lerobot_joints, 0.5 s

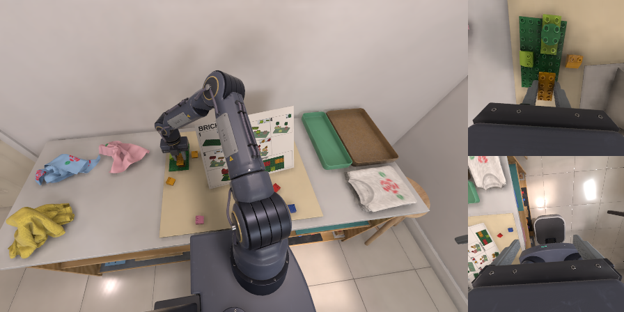R joints -32 28 22 77 -22 93 55, 376 32 485, 0 0 -100, 0 -100 0, 110. L joints 100 50 -36 78 51 50 -64, -198 627 71, 0 0 -100, 100 -2 0, 31. Torso joints 590. Base. Head 82 55. Camera -19 74 833, 8 57 -82, 99 -14 0
{"right_j1.pos": -31.7, "right_j2.pos": 28.2, "right_j3.pos": 22.1, "right_j4.pos": 76.8, "right_j5.pos": -22.2, "right_j6.pos": 93.4, "right_j7.pos": 54.9, "right_grip.pos": 100, "left_j1.pos": 100.1, "left_j2.pos": 50.4, "left_j3.pos": -35.8, "left_j4.pos": 78.4, "left_j5.pos": 51.3, "left_j6.pos": 49.9, "left_j7.pos": -64.0, "left_grip.pos": 28, "t1.pos": 590.2, "forward.pos": 0.0, "left.pos": 0.0, "turn_left.pos": 0.0, "pan.pos": 82.0, "tilt.pos": 55.1}

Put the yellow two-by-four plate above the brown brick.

{"right_j1.pos": -31.8, "right_j2.pos": 28.3, "right_j3.pos": 22.1, "right_j4.pos": 76.7, "right_j5.pos": -22.2, "right_j6.pos": 93.5, "right_j7.pos": 55.0, "right_grip.pos": 100, "left_j1.pos": 100.2, "left_j2.pos": 51.3, "left_j3.pos": -35.5, "left_j4.pos": 77.9, "left_j5.pos": 51.6, "left_j6.pos": 49.5, "left_j7.pos": -63.9, "left_grip.pos": 0, "t1.pos": 590.1, "forward.pos": 0.0, "left.pos": -0.1, "turn_left.pos": 0.0, "pan.pos": 81.9, "tilt.pos": 55.1}
